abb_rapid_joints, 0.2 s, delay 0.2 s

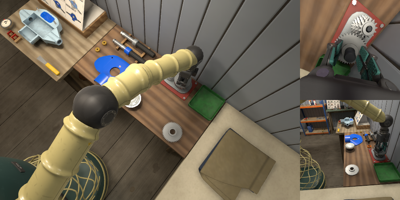R joints 115 -5 -15 58 18 -59 63, 979 -261 88, 0 0 -100, 96 27 0, 51. Torso joints 605. Camera 539 -384 1030, 24 19 -95, 63 -78 0
MoveAbsJ [114.9,-4.8,-14.7,58.2,18.2,-58.7,63.1], vmax, fine, tool0;
g_MoveTo 51.3;
Set_torso [605.2];

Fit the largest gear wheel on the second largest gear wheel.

MoveAbsJ [115.6,-4.8,-14.7,58.6,18.1,-59.1,63.0], vmax, fine, tool0;
g_MoveTo 57.3;
